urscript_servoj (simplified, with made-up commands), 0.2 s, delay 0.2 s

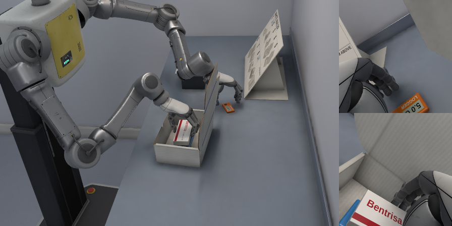R joints 27 16 -54 113 -6 -95 62, 561 -27 72, 7 -2 -100, 100 -1 7, 52, tips 13 15 134, 25 83 135, 7 85 135, -11 87 131. L joints 53 49 -80 100 25 -75 104, 683 251 35, 2 1 -100, -89 -45 -3, 73, tips 11 -7 134, 25 -95 136, 6 -95 135, -11 -96 132. Torso joints 832. Base. Camera 916 -1215 988, -27 78 -56, 96 27 -8
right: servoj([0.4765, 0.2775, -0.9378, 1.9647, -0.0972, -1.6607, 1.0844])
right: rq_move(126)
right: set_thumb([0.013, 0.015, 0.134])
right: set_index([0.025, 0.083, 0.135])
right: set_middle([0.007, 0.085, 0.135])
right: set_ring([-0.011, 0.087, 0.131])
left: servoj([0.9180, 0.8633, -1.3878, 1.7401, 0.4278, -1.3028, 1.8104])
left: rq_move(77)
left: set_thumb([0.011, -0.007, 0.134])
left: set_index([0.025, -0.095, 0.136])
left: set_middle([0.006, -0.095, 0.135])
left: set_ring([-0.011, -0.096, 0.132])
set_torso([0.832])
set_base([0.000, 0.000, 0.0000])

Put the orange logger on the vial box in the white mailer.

right: servoj([0.4602, 0.2673, -0.9329, 1.9111, -0.0701, -1.6126, 1.0850])
right: rq_move(163)
right: set_thumb([0.012, 0.037, 0.131])
right: set_index([0.024, 0.071, 0.133])
right: set_middle([0.006, 0.079, 0.134])
right: set_ring([-0.011, 0.084, 0.131])
left: servoj([0.9179, 0.8635, -1.3875, 1.7398, 0.4284, -1.3017, 1.8100])
left: rq_move(76)
left: set_thumb([0.012, -0.006, 0.134])
left: set_index([0.025, -0.096, 0.136])
left: set_middle([0.006, -0.096, 0.135])
